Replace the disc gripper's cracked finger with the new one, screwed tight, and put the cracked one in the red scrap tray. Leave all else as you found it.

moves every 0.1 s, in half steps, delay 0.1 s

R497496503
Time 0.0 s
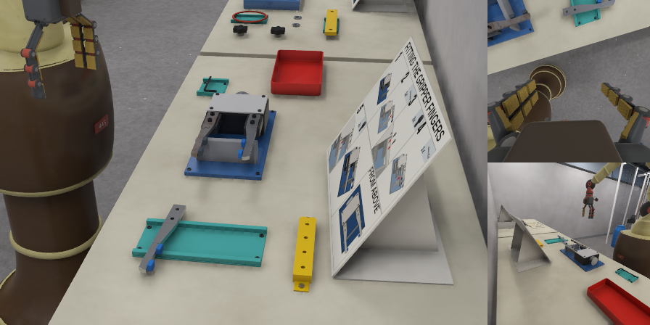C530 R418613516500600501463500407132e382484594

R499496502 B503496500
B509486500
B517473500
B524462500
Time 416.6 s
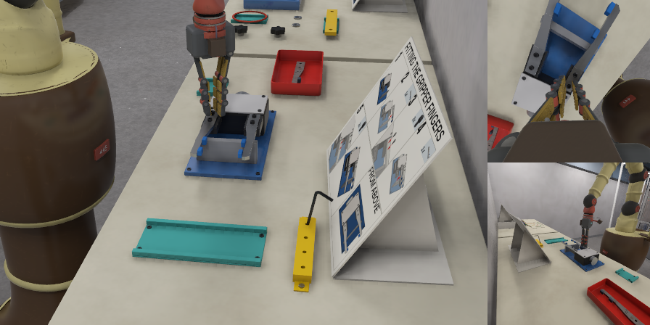C530 R480649569500600500408500460014e420496582

R502498501500426500500
R500498503500414500500
R500496503500408500500
R500496503500406500500
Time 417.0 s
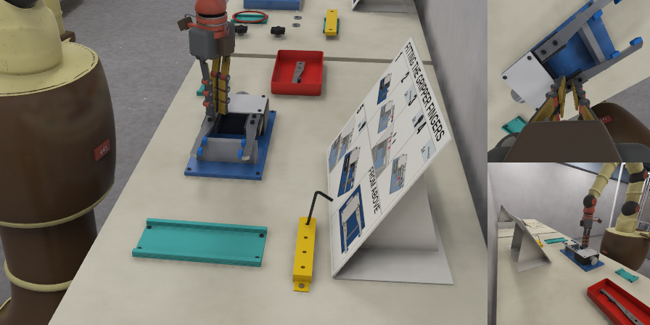C530 R481650569500600500442500419014e421496582

R499496504500408500500
R497498503500408500500
R497498503500408500500
R496498502500406500500
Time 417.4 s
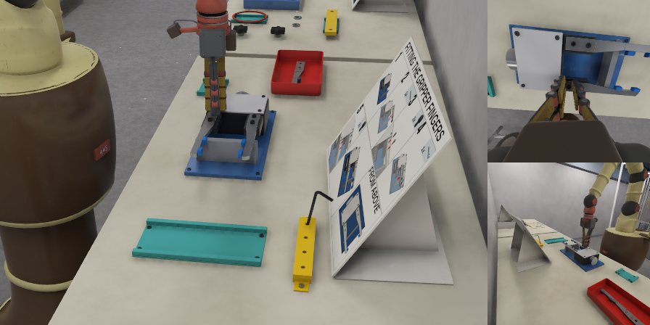C530 R481650570499600500507500400014e421496582

R495498503500406500500
R495498503500408500500
R496496502502408501500
R496496502502408501500
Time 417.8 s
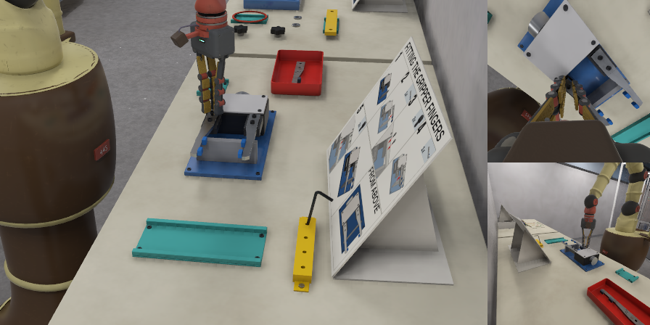C530 R481650571499600499563500422014e421496583

R494496501501408498500
R492496501501406498500
R493496499500406500500
R493496499500408500500
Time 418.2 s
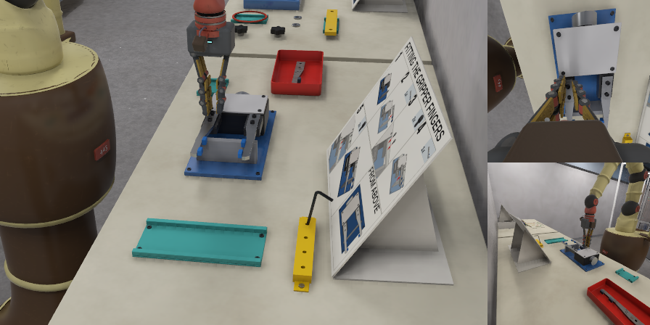C530 R480650571499600500599501489014e420495583

R494498498500408500500
R494498498500410500500
R495498496500418500500
R495496496500432500500
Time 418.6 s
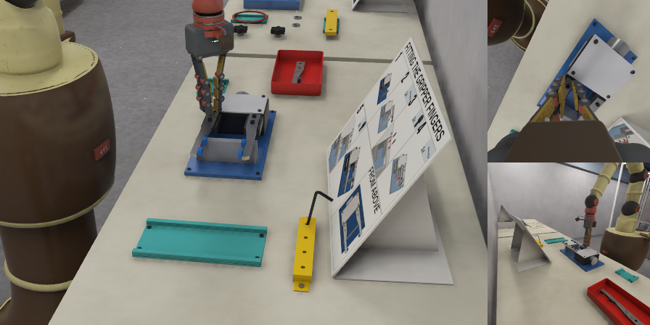C530 R479650571499600499584501555014e420495583

R495496496500448500500
R494496498501462498500
R496498499501480498500
hold
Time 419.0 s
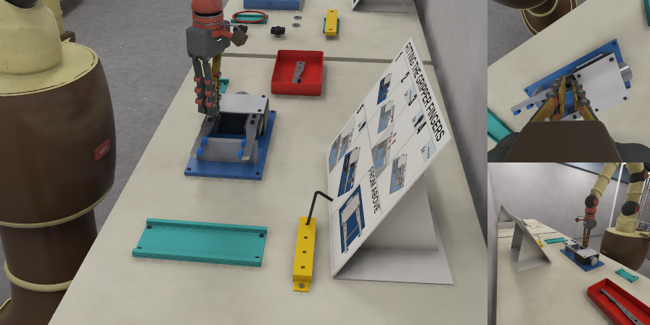C530 R479650570500600499555501584014e419495583

hold
hold
R497496497
hold
hold
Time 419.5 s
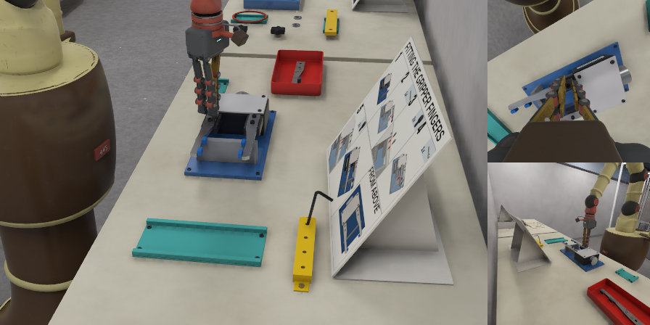C530 R479650570500600500553500585014e419495582

hold
R496498499
R493498499500500500493
R493498499
hold
